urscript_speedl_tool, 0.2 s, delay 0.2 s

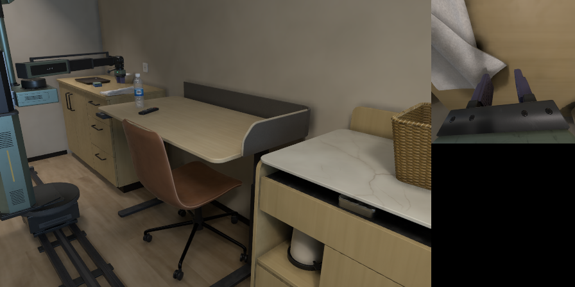R -818 421 2832, 0 100 0, -77 0 64, 42. Base. Camera 915, 0 33 94, 100 0 0

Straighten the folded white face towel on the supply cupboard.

speedl(in_tool([-0.003, 0.004, 0.000, 0.00, 0.00, 0.00]), a=5)
rq_move(141)
set_base([0.000, 0.000, 0.00])
